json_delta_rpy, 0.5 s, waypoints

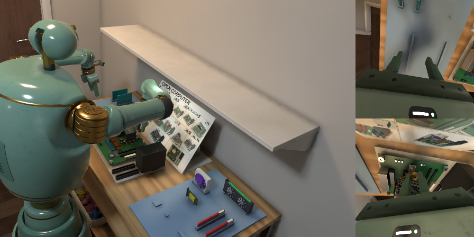R 494 -38 92, -29 -4 -96, 15 -99 0, 18. L 487 325 147, 20 -4 -98, -23 -97 0, 60. Base. Camera -404 -942 964, 68 51 -53, 66 -75 11

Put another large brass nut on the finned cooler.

{"right": {"position": {"x": -1.4, "y": 8.6, "z": -8.2}, "rotation": {"roll": 0.1, "pitch": -0.1, "yaw": 0.0}, "grip": 0.00}, "left": {"position": {"x": -0.1, "y": 0.3, "z": 0.0}}, "base": {"forward": 0.1, "left": 0.0, "turn_left": 0.0}}
